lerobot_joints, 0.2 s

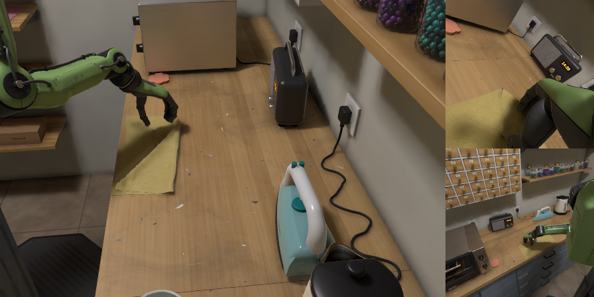R joints -25 31 111 -56 40, 350 -345 45, -2 -9 -100, 93 -36 1, 44, tips 15 17 124, 21 76 125, 4 76 125, -13 77 122. Torso joints 930. Camera -328 -1134 692, 63 51 -59, 63 -78 0
{"j1.pos": -24.8, "j2.pos": 30.7, "j3.pos": 111.4, "j4.pos": -55.8, "j5.pos": 40.1, "grip.pos": 46, "thumb_x.pos": 15.1, "thumb_y.pos": 17.3, "thumb_z.pos": 124.1, "index_x.pos": 20.9, "index_y.pos": 76.3, "index_z.pos": 125.4, "middle_x.pos": 4.1, "middle_y.pos": 76.3, "middle_z.pos": 125.2, "ring_x.pos": -12.6, "ring_y.pos": 77.1, "ring_z.pos": 121.7, "t1.pos": 930.1}

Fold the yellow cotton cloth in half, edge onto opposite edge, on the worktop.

{"j1.pos": -25.1, "j2.pos": 30.3, "j3.pos": 107.7, "j4.pos": -51.7, "j5.pos": 41.3, "grip.pos": 46, "thumb_x.pos": 15.2, "thumb_y.pos": 16.8, "thumb_z.pos": 124.2, "index_x.pos": 20.8, "index_y.pos": 76.7, "index_z.pos": 125.3, "middle_x.pos": 4.1, "middle_y.pos": 76.4, "middle_z.pos": 125.1, "ring_x.pos": -12.7, "ring_y.pos": 76.9, "ring_z.pos": 121.7, "t1.pos": 930.1}
